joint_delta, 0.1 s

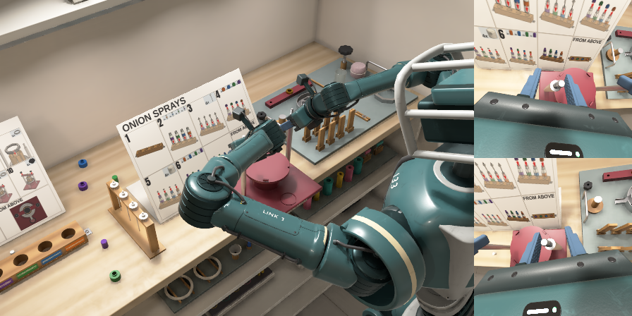R joints 96 34 -94 108 -126 70 71, 561 -78 182, 67 12 -73, 18 -98 0, 45. L joints 109 35 -111 109 -121 60 77, 559 96 181, 67 -12 -73, -18 -98 0, 45. Torso joints 396. Base. Camera -222 725 1057, 58 -46 -67, -64 -77 -3

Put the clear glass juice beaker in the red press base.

R514513510528514520505501 L526522513542521526501511 B500500500
